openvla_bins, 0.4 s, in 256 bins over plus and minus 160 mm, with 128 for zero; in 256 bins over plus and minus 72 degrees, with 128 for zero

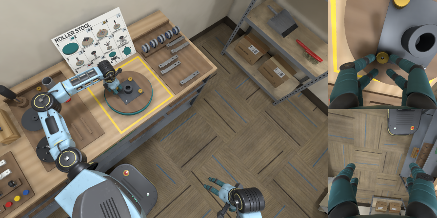R 237 354 760, -9 35 93, -75 -64 17, 112, tips 19 -66 131, 19 66 131, -19 66 131, -19 -66 131. L -299 -117 1102, -9 35 93, 82 56 -13, 30, tips 18 23 130, 19 -23 131, -19 -17 130, -19 17 129. Base. Camera 1861, 9 -35 -93

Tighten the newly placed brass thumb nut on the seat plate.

128 128 128 128 128 128 255 128 128 128 128 128 128 128 128 128 128 128 128 129 128 128 128 127 125 19 128 126 127 128 131 127 128 131 128 128 125 128 128 128 128
